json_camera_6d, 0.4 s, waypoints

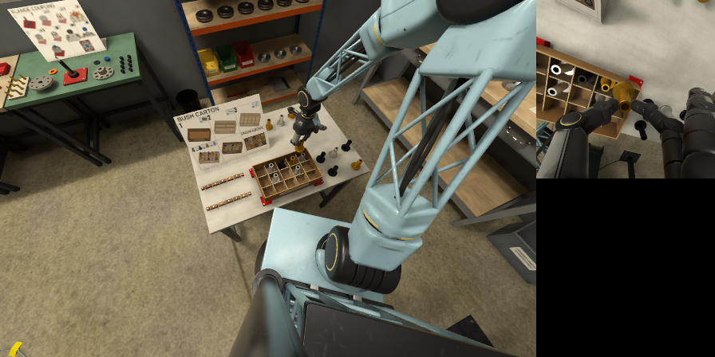R 166 -187 874, 4 38 92, 75 -63 23, 18, tips 0 -23 175, 30 108 170, 0 19 177, -30 126 156. Base. Head 13 65. Camera 887, 0 -43 -90
{"arm": {"position": [0.166, -0.187, 0.874], "rotation": [-0.665, -0.679, 0.311, 0.746, -0.627, 0.226], "gripper": 0.018, "thumb": [0.000, -0.023, 0.175], "index": [0.030, 0.108, 0.170], "middle": [0.000, 0.019, 0.177], "ring": [-0.030, 0.126, 0.156]}, "base": [0.000, 0.000, 0.000], "head": [0.221, 1.131]}

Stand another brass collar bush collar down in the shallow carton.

{"arm": {"position": [0.105, -0.090, 0.837], "rotation": [-0.666, -0.678, 0.313, 0.745, -0.625, 0.231], "gripper": 0.004, "thumb": [0.000, -0.012, 0.171], "index": [0.030, 0.109, 0.170], "middle": [0.000, 0.002, 0.171], "ring": [-0.030, 0.126, 0.156]}, "base": [0.000, 0.000, 0.000], "head": [0.221, 1.130]}
